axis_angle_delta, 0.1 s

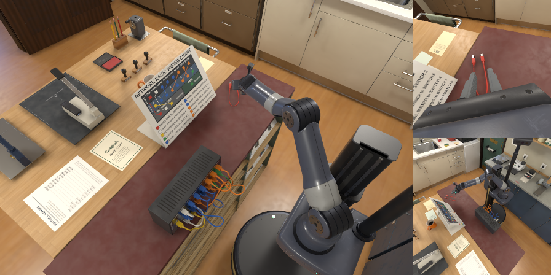R -367 -604 1006, -57 -43 -70, -62 79 2, 27. Base. Camera 574 -153 2005, -47 -33 -82, -58 82 0

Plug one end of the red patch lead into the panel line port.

position: -2.8 -2.2 -1.9; rotation: -0.80 0.59 0.13 1.5; gripper: 2.9
base: 0.0 0.0 0.0
